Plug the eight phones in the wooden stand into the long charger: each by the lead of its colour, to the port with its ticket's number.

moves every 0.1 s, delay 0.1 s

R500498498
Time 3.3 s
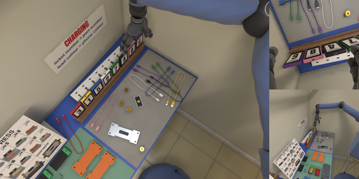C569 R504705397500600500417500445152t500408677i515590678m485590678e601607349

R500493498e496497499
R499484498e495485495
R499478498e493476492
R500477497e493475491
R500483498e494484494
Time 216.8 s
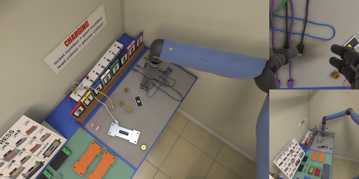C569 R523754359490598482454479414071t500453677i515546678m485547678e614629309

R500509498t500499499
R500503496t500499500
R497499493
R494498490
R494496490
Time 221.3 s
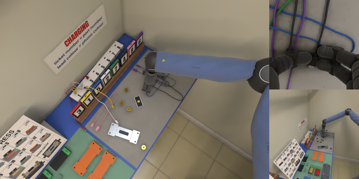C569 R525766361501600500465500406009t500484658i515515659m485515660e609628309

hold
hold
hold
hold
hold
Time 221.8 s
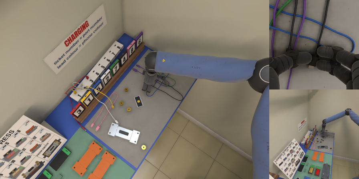C569 R525766361501600500465500406009t500484658i515515659m485515660e609628309

R501497499
R501494499
R501491499
R501488499
R500485499
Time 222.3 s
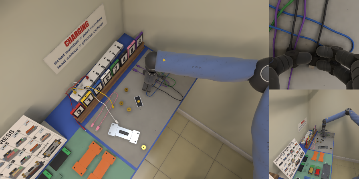C569 R525763361500600500465500406008t500484658i515514659m485515660e610627309

R500483499
R501481499
R501481499
R501487499
R500494500
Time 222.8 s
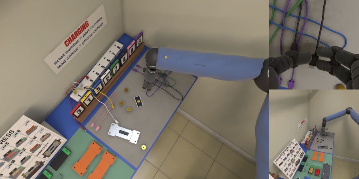C569 R525755361500600500465500406008t500484658i515514659m485515660e612623307

hold
hold
hold
hold
R497499500t500505498i500497499m500495498
R491501501t500506497i500496498m500494497
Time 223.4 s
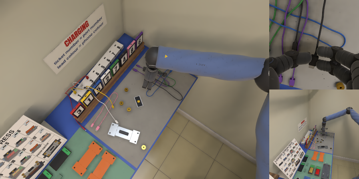C569 R525755361500600500465500406008t500484658i515514659m485515660e611623308

R482503503t500507497m500493497
R476504504i500496498
R473504505
R474503505t500507496i500496498
R481502504m500492497
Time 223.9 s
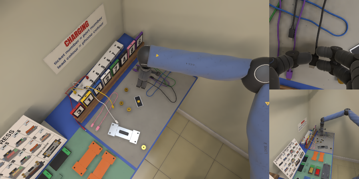C569 R513757364501600499465500406007t500484658i515512659m485515660e600630310

R488501502
R495499501501500501500
hold
hold
hold
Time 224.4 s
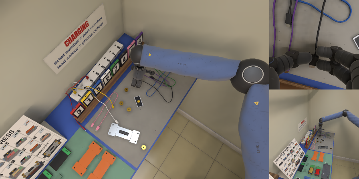C569 R508758365500600500465500406007t500484658i515512659m485515661e597632310

hold
hold
R500502499
R500507499
R501512499
R502513499
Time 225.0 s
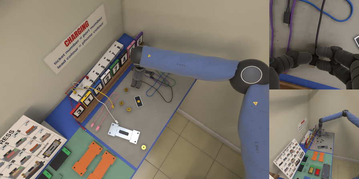C569 R508761365500600500465500406007t500484658i515512659m485515661e597634311

R501510499
R501505499
hold
R501499499
hold
hold
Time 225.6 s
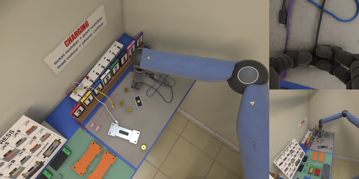C569 R508765365500600500465500406007t500484658i515512659m485515661e596635311

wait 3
Rt500503497i500500499m500496497
Rt500497500i500505501m500502499
Rt500493501i500509501m500506499
Rt500493501i500508501m500507500
hold
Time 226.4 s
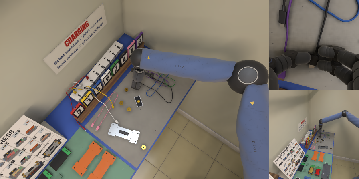C569 R508765365500600500465500406019t500479659i515520660m485520660e596635311

Ri500502500m500502500
hold
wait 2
R501497499
R501492499e497508502
R502485499e499504501
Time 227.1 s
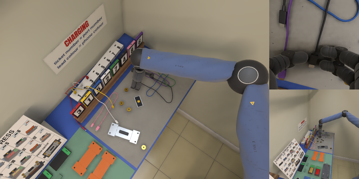C569 R508764365500600500465500406023t500476659i515522660m485522660e597635311

R502478499
R499473500
R489470503
R481473506
R486485504
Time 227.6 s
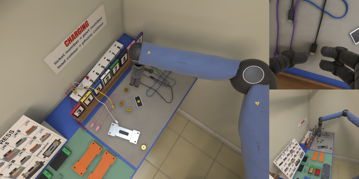C569 R504751366500600500465500406023t500476659i515522660m485522660e595633311

R496495501
R501498500
hold
Rt500502499
R503502498500501500500t500502500i500499500m500499500
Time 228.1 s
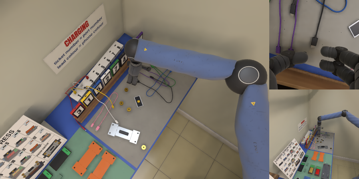C569 R502750367500600500465500406022t500477659i515522660m485522660e593633311

R505507497500502500500
R509514496500504500500
R512519495500504500500m500499500
R512520495500504500500
R511519496500504500500
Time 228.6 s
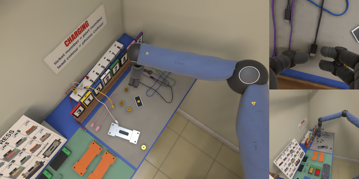C569 R507759366501600500460500409020t500478659i515521660m485521660e596635311

R507516497
R503512498
R501508498
R501504499
R502501499
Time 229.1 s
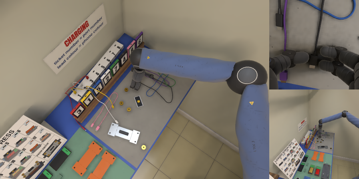C569 R508765365501600500458500409020t500478659i515521660m485520660e596637312

hold
hold
hold
Rt500505500i500495500m500495500
hold
Ri500495500
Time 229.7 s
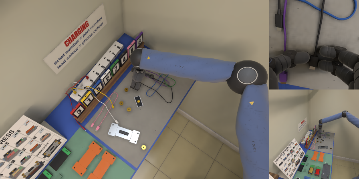C569 R508766365501600500458500409013t500482659i515517660m485517660e596637312

Rt500503500i500495500m500495500
Rt500498500i500495500m500501500
Ri500495500m500501500
Ri500495500
R501498500i500495500
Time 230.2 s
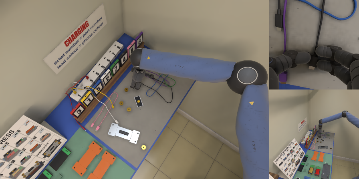C569 R508766365501600500458500409010t500481659i515511660m485517660e596637312

Ri500495500
Ri500495500
Ri500494500
Rt500503499i500499499m500498500
R501499499t500506498i500498498m500496499
